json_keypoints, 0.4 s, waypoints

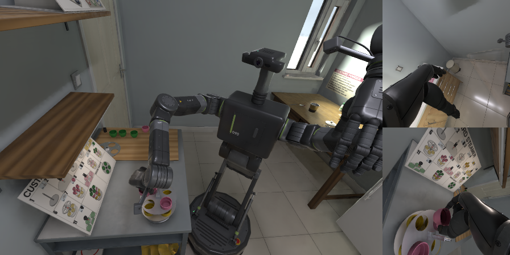R 528 -229 165, -34 -6 -94, 18 -98 0, 29, tips 15 16 125, 15 74 125, 6 45 63, -10 43 56, -22 41 51. L 421 246 579, 0 0 -100, -100 0 0, 96, tips 15 12 123, 21 -106 124, 4 -106 125, -13 -107 122, -28 -104 102. Base. Camera 823 132 783, -72 -42 -56, -55 83 9
{"right": {"points": [568.6, -221.5, 277.2, 523.5, -204.9, 164.6, 532.4, -252.6, 164.5], "thumb": [14.6, 16.2, 124.5], "index": [14.7, 74.2, 125.2], "middle": [6.4, 45.2, 62.7], "ring": [-10.1, 42.5, 56.3], "little": [-21.8, 41.5, 51.2]}, "left": {"points": [421.0, 245.2, 699.2, 363.3, 245.8, 579.1, 479.3, 245.5, 579.3], "thumb": [15.0, 12.0, 123.1], "index": [21.1, -105.7, 124.2], "middle": [4.0, -106.2, 125.3], "ring": [-12.5, -106.9, 121.5], "little": [-28.1, -104.4, 102.2]}, "base": [0.0, 0.0, 0.000]}

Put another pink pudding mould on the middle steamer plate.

{"right": {"points": [577.2, -191.2, 252.0, 534.1, -181.8, 139.1, 540.3, -214.7, 139.0], "thumb": [15.9, 26.8, 123.1], "index": [16.0, 64.5, 124.2], "middle": [6.5, 44.5, 62.4], "ring": [-9.7, 41.2, 57.4], "little": [-20.6, 39.8, 51.7]}, "left": {"points": [421.5, 245.5, 699.0, 363.4, 245.7, 579.1, 479.4, 245.7, 579.0]}, "base": [0.2, 0.1, 0.000]}
